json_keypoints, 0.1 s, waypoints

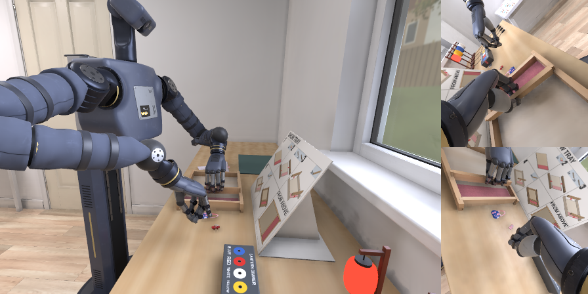R 363 -209 73, 0 0 -100, 67 74 0, 0, tips 12 49 121, 21 49 125, 3 50 125, -12 51 122, -28 87 110. L 358 40 45, 5 -4 -100, -8 100 -4, 5, tips 15 -36 125, 25 -58 126, 4 -55 125, -12 -55 121, -27 -74 109. Base. Camera 573 -732 408, -22 95 -24, 97 24 2
{"right": {"points": [362.5, -209.0, 192.6, 356.0, -216.6, 72.6, 369.4, -201.7, 72.6], "thumb": [12.3, 48.5, 121.3], "index": [20.6, 48.7, 124.7], "middle": [3.2, 49.6, 124.8], "ring": [-12.1, 50.9, 121.8], "little": [-27.6, 86.9, 109.9]}, "left": {"points": [352.8, 44.5, 164.3, 357.2, 52.5, 44.0, 359.2, 27.4, 45.0], "thumb": [14.5, -36.5, 124.6], "index": [24.6, -58.0, 125.7], "middle": [4.3, -55.4, 124.5], "ring": [-12.2, -54.6, 120.9], "little": [-27.3, -73.9, 109.0]}, "base": [0.0, 0.0, 0.000]}

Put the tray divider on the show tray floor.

{"right": {"points": [363.5, -209.6, 192.3, 356.8, -216.7, 72.2, 370.4, -201.4, 72.3], "thumb": [19.9, 75.1, 105.7], "index": [19.1, 31.0, 116.4], "middle": [5.2, 41.0, 120.3], "ring": [-12.2, 51.6, 121.8], "little": [-27.6, 88.2, 109.8]}, "left": {"points": [354.8, 44.5, 162.4, 357.4, 49.9, 42.1, 359.0, 30.0, 42.9], "thumb": [18.8, -70.5, 108.3], "index": [20.1, -38.7, 117.4], "middle": [4.6, -47.0, 120.8], "ring": [-11.8, -49.1, 119.4], "little": [-27.1, -74.0, 109.0]}, "base": [0.0, 0.0, -0.001]}
